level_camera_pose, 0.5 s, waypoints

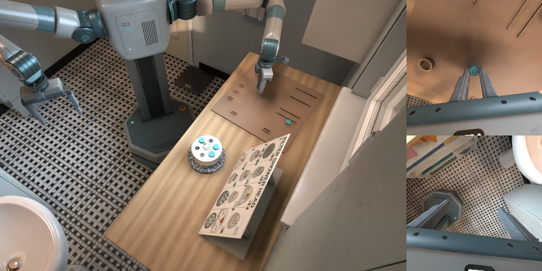R -566 837 643, 0 100 0, -94 0 -35, 128. L 281 1036 962, 0 100 0, 5 0 -100, 25. Base. Camera 1088, -1 84 55, 100 1 0
R359709411500600500406500465128 L570759490500600500505500400025 B500500500

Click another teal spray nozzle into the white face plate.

L567752486500600500505500400014
